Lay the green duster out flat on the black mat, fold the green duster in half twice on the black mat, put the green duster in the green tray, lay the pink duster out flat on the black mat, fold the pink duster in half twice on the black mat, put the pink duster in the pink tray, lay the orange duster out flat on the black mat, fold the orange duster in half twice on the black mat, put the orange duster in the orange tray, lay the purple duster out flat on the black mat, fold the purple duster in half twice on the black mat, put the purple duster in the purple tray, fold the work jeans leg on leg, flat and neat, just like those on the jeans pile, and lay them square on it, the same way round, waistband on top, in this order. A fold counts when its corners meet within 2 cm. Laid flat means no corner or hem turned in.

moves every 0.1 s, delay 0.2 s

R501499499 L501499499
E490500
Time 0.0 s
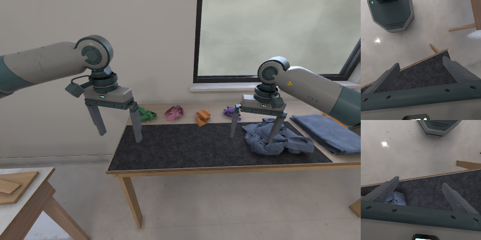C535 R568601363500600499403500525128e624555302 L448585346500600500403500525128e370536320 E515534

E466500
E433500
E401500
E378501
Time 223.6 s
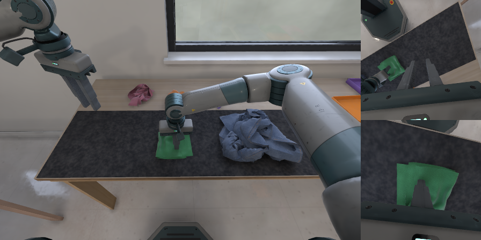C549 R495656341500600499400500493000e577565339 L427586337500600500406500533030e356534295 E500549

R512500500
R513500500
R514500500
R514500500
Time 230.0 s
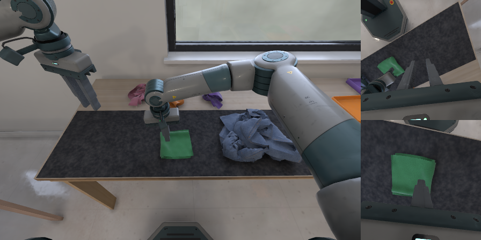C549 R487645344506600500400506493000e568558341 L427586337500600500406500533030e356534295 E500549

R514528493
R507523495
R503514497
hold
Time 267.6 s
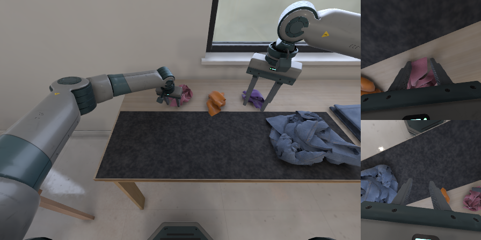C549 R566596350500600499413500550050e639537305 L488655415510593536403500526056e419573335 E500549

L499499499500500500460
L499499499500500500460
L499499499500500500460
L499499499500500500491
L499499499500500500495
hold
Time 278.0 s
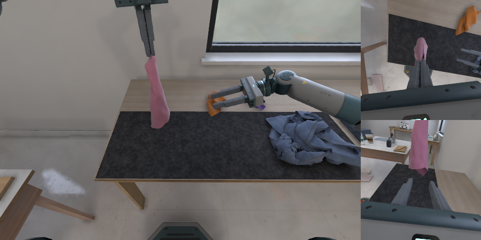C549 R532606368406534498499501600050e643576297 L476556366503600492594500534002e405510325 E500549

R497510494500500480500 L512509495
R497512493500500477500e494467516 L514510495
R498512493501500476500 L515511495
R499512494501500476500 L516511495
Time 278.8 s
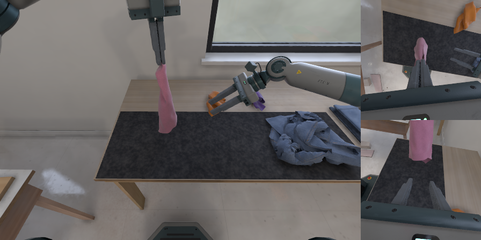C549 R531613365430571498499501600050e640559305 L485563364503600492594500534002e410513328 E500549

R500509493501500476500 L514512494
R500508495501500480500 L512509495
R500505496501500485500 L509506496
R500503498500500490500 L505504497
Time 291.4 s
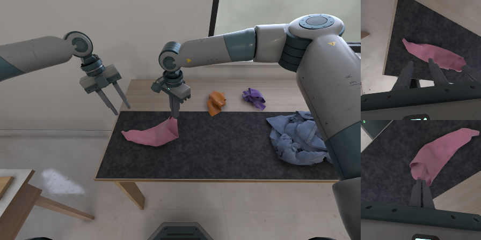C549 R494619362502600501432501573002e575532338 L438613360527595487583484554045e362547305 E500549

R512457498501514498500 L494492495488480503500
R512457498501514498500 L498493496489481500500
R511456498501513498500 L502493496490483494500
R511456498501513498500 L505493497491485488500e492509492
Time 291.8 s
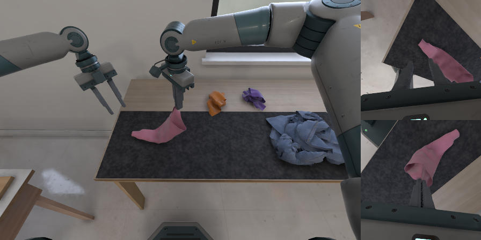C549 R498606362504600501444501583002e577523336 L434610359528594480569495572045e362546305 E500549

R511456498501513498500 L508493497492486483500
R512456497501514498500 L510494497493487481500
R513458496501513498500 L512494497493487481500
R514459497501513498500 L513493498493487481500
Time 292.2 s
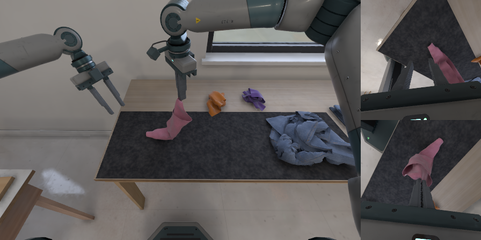C549 R502593362506600502456501590002e579515333 L435610358543587477555495583045e359550302 E500549

R514459497501512498500 L515492499493486481500
R514458497501511497500e500475487 L516492499493486480500
R513456496501511497500 L518492499493486480500e491516488
R513455496501511497500 L518493499493487480500
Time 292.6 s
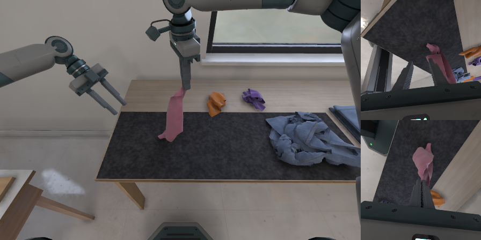C549 R506581362509600502469501595002e581508330 L439608358563575479541491591045e355556297 E500549

R512454497501511497500 L521492500493487481500
R513455497500511497500 L524492501493486481500
R513456497500511497500 L526492501493486481500
R512457497500511497500e495477489 L527493501493486480500
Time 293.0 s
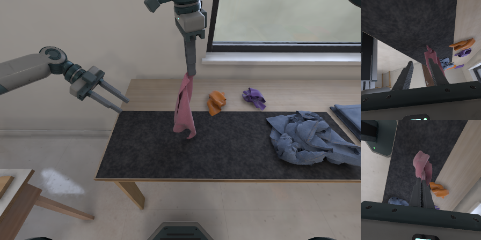C549 R510565361512599502481501598002e580498325 L445605358580558484526492596045e353559293 E500549

R512456496501511497500 L528493500493486480500e497527489
R512458496501510497500 L528494500493487481500
R511465496501508498500e494481489 L525494500494489484500e500531490
R509473497500506498500 L519495500496491488500
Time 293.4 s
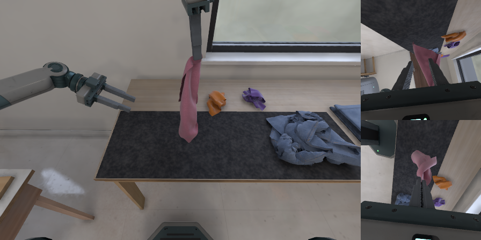C549 R513552360515599500492501600002e579492321 L454603359592539493509495599045e351567288 E500549

R506483498500504499500 L513496500
Re495494497 L507498500499497496500
hold
hold
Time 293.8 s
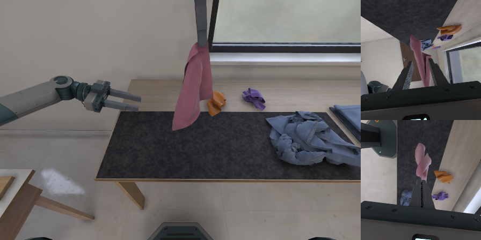C549 R516544360517599500499501600002e578488318 L459603359596527500500499600045e351573286 E500549

hold
hold
hold
hold
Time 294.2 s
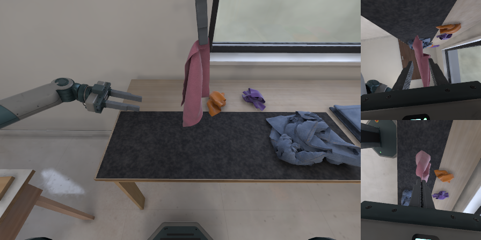C549 R516544360517599500499501600002e578487318 L460603359597525501499500600045e351574286 E500549

hold
hold
hold
hold
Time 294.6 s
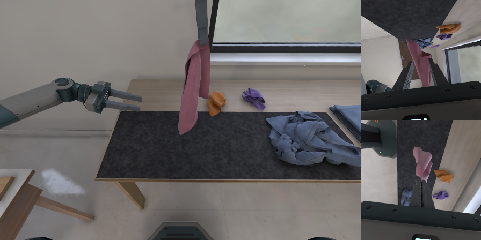C549 R516544360517599500499501600002e578487318 L460603359597525501499500600045e351574286 E500549

hold
hold
hold
L507497494500496500489e498505494
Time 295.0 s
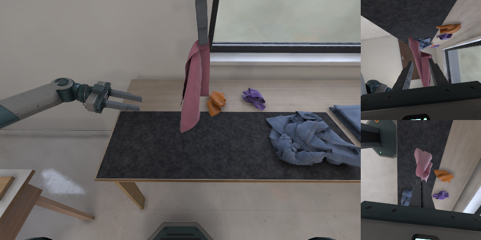C549 R516544360517599500499501600002e578487318 L460603359597525501499500600045e351574286 E500549

L514496490500491500500
L521495486500485500500
L526494484500481501500
L528495484500479501500
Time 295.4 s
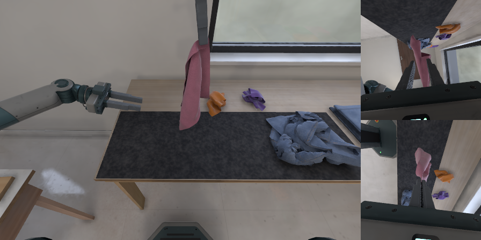C549 R516544360517599500499501600002e578487318 L462603358597526506494500600034e349574283 E500549

L528495485500478500500
L524495489500481499500
L519495492501484499500
L517495495501488499500
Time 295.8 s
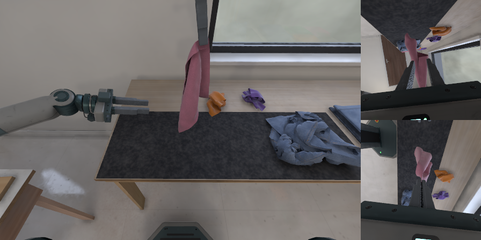C549 R516544360517599500499500600002e578487318 L470602353592527527472500596034e346569279 E500549

L515495497501490499500
Re498502501 L517495497500489499500e513450530
L518495497500487499500
L519497497500484500500
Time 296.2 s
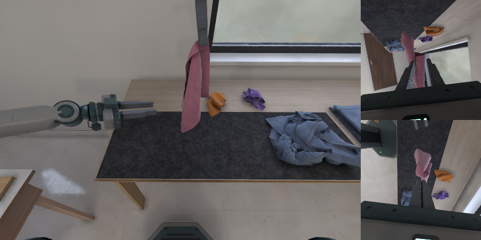C549 R516544360517599500499501600002e578487318 L476601352588525540459500591034e347558284 E500549

L521499500500481501500
L525499501500478502500
L528501503499477502500
L529502504499477502500
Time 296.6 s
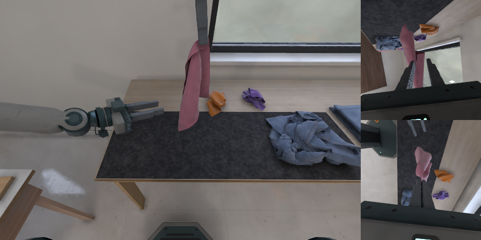C549 R516544360517599500499501600002e578487318 L482599352581524554444501583034e357544299 E500549

L530504507500479502500
L531504509500482501500
L530506517500488501500
L528508525
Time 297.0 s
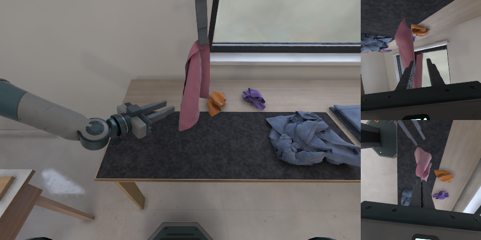C549 R516544360517599500499501600002e578487318 L491600354565525571426500567034e377543318 E500549

L522508527
L516506522
L509504514
hold
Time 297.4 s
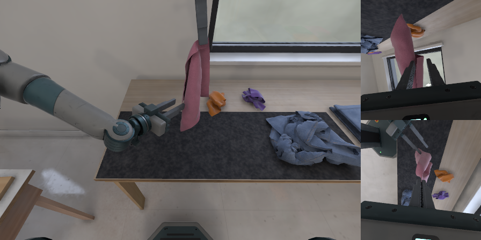C549 R515544360517599500499500600002e578487318 L499602361559526576421500561034e388544325 E500549

hold
hold
hold
hold
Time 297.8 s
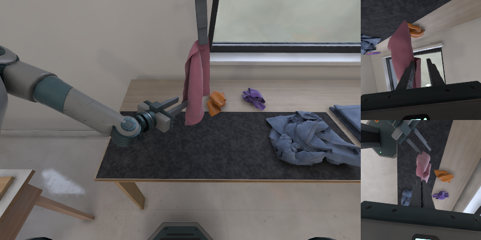C549 R515544360517599500499500600002e578487318 L501603364559526576421500561034e389545326 E500549

hold
hold
hold
hold
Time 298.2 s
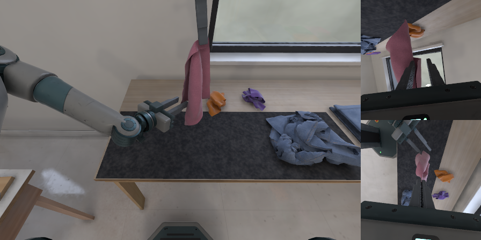C549 R516544360517599500499500600002e578487318 L501603364559526576421500561034e389545326 E500549

hold
hold
hold
hold
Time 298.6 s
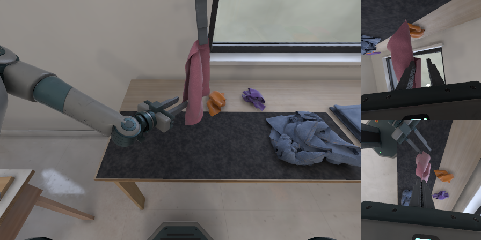C549 R516544360517599500499501600002e578487318 L501603364559526576421500561034e389545326 E500549

hold
hold
hold
hold
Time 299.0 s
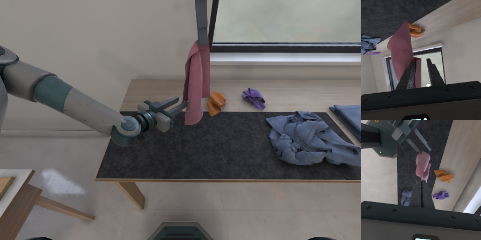C549 R516544360517599500499501600002e578487318 L501603364559526576421500561034e389545326 E500549

hold
hold
hold
hold
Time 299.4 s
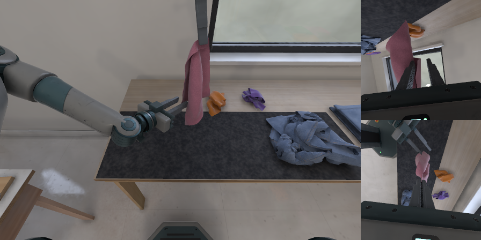C549 R516544360517599500499501600002e578487318 L501603364559526576421500561034e389545326 E500549

hold
hold
hold
hold
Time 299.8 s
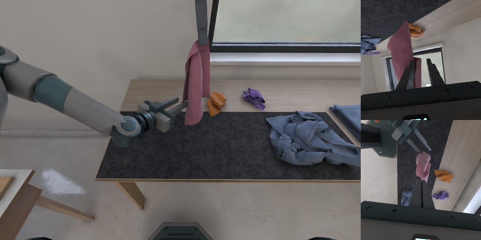C549 R516544360517599500499501600002e578487318 L501603364559526576421500561034e389545326 E500549

hold
hold
L501499499500500500466
hold
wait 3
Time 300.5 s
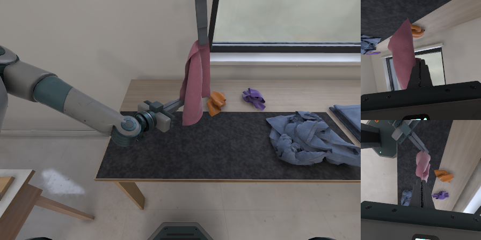C549 R516544360517599500499501600002e578487318 L501603364559526576421500561002e389545326 E500549

hold
hold
hold
hold
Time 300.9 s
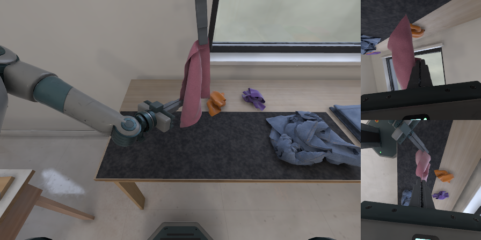C549 R516544360517599500499501600002e578487318 L501603364559526576421500561002e389545326 E500549

hold
L500499498
hold
hold
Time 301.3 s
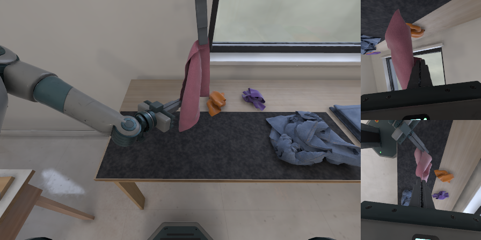C549 R516544360517599500499501600002e578487318 L501603364559526576421500561002e389545326 E500549

hold
hold
hold
hold
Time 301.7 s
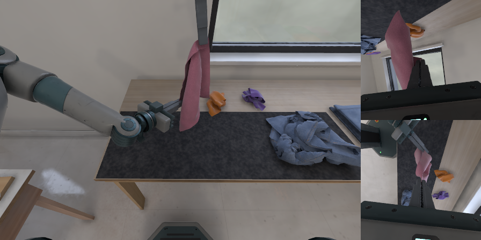C549 R516544360517599500499501600002e578487318 L501603364559526576421500561002e389545326 E500549

hold
hold
hold
hold
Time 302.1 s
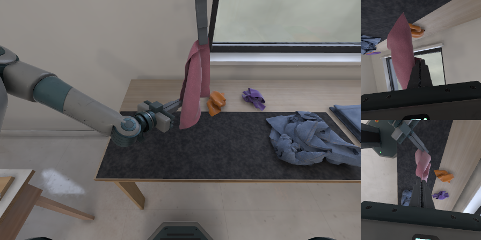C549 R516544360517599500499500600002e578487318 L501603364559526576421500561002e389545326 E500549

hold
hold
hold
hold
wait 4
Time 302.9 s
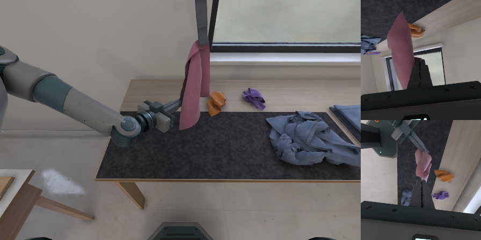C549 R516544360517599500499501600002e578487318 L501603364559526576421500561002e389545326 E500549

hold
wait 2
R501501498 L499499498501504500500
R502503496500500501500 L499499498501509499500
R502505494500500502500 L497498497501515499500
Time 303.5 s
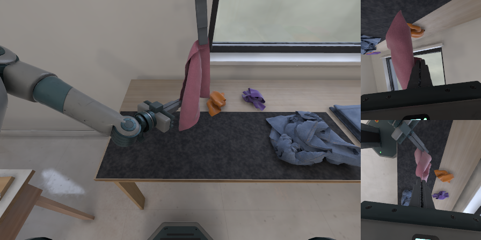C549 R516544360517599500499501600002e578487318 L501603364559526576421500561002e388545326 E500549

R503507492500500503500 L495498495501520499500
R503508492500500503500 L493498493501523499500
R504509492500501503500 L491497492501524499500
R504509492500501503500 L491496491500524499500
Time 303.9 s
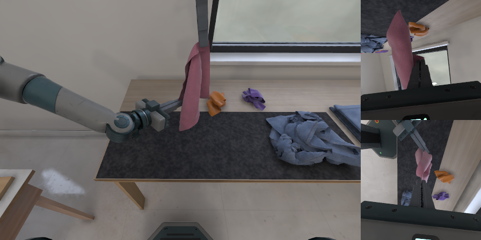C549 R516546359515599500499500600002e581488318 L500603363571524566432500573002e377544319 E500549

R503508492500500503500 L491496491500524499500
R503507493500500503500 L492497492501521500500
R503505494 L491499494501517500500
R503504495500500502500 L494500494501513500500
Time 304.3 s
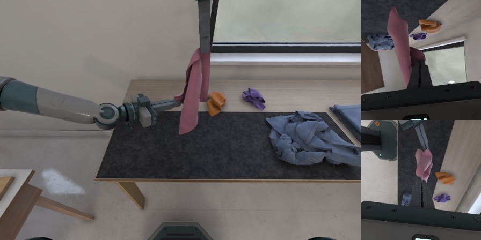C549 R517549357512599500499500600002e585489318 L498602361586522546453501588002e365551308 E500549

R503504496 L493500496500511500500
R503504496500500502500 L492499496501512500500
R503505495 L490498496501514500500
R503505494500500502500 L488497494501517500500
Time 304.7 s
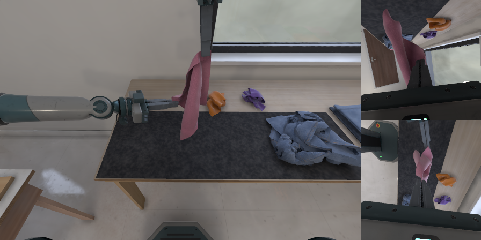C549 R517551355510599500499500600002e587490317 L496602359592522532467501594002e360568301 E500549

R503507492500500503500 L487494492501520499500
R504508492500500503500 L487491491501521499500
R505509492500501504500 L486490492500518503500
R506509492 L484489492500513509500
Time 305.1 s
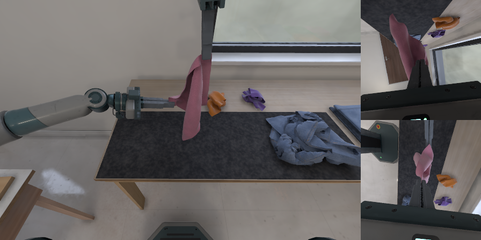C549 R518553354508600500499500600002e591491317 L492601358596523515485500599002e361584296 E500549

R505509492499500503500 L482487492500508516500
R505509491500500503500 L479485491500504521500
R504508491500500503500 L478482490500502523500
R504509491500500503500 L476479489500501524500
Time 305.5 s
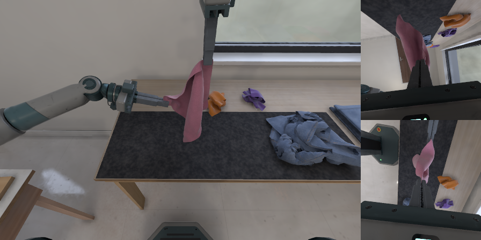C549 R519556352505600499500501600002e595493317 L486598356595532501499499600002e359577298 E500549

R504509492500500504500 L475476489500500524500e496444506
R504510492 L476475488500500525500
R504510492500500503500 L478475488500500525500
R504510492500500503500 L480475487500500525500
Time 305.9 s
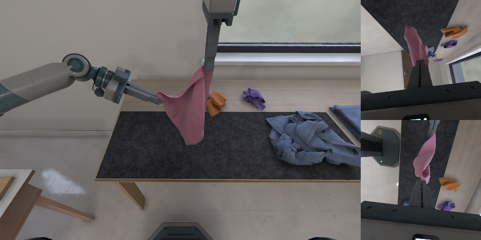C549 R520559350501600500500500600002e599495317 L479592353584555501500499600002e357560299 E500549

R504509491500500503500 L482476488500500525500
R504509491500500504500 L483477489500500524500
R504509491 L484477488500500524500
R504509492500500503500 L484477487500500524500e520456514
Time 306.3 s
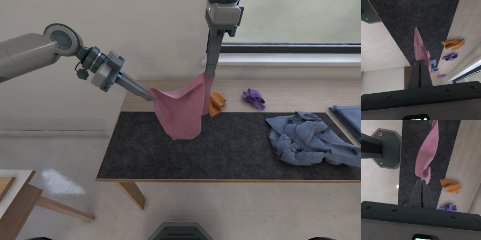C549 R521563347498600500499500600002e603498316 L472585349567575501500500600002e359546302 E500549

R504509492500500503500e510507497 L484477487500500525500
R504509492500500503500 L484478487500500525500
R505508492500501503500 L484478487500500525500
R504508492500501503500 L484480488500500523500
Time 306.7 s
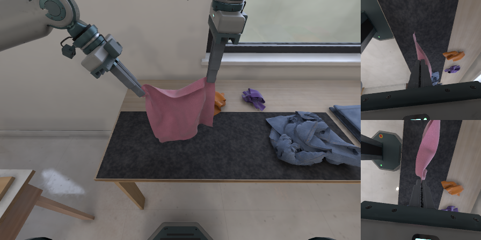C549 R522565345495600500499500600002e606499315 L467577346545589500499500600002e365532306 E500549

R504507493500500503500 L487482490500500519500
R502505494 L491486492500500514500
L495491494
R500501498
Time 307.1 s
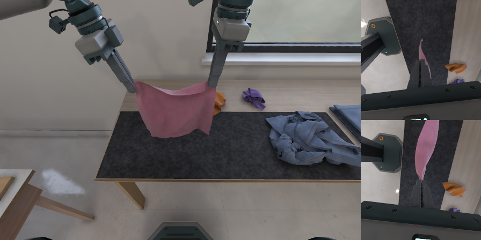C549 R523568343492600499500500600002e609501315 L462571342523597500499500600002e371521309 E500549

L499497498500501502500
hold
hold
hold
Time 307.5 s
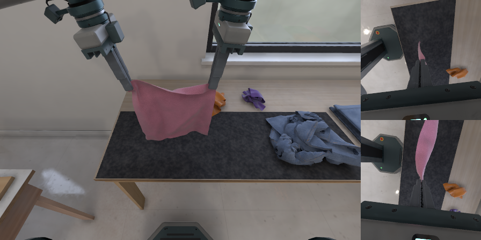C549 R523569343491600499499500600002e610501315 L461570341518598500500500600002e373520309 E500549

hold
hold
hold
hold
